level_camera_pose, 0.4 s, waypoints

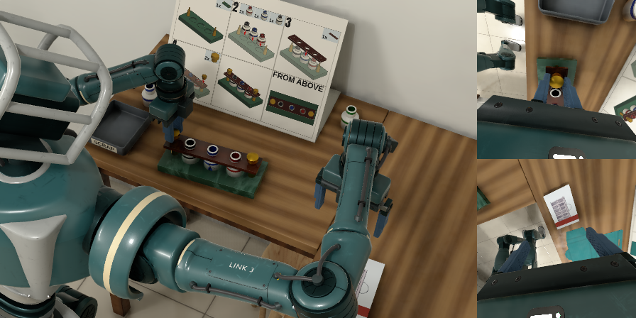R 224 1170 879, 0 100 0, 85 0 -52, 110. L -123 1320 1223, -1 100 -1, 51 1 86, 26. Base. Camera 1412, 1 76 65, 100 -2 0
R556792470500600500585500448110 L469830556499600499551501586026 B500500500

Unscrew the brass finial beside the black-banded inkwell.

L469829556499600499551501586023
